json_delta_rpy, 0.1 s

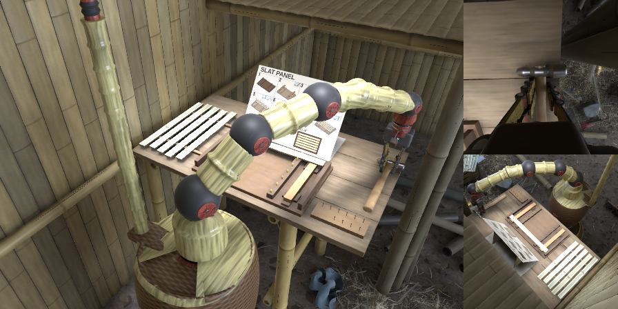R 723 -384 802, -1 1 -100, 0 -100 -1, 24. Base. Camera -522 -485 1713, 66 44 -61, 54 -84 -2

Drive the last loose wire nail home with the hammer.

{"arm": {"position": {"x": -0.5, "y": -0.5, "z": 10.3}, "grip": 0.00}}
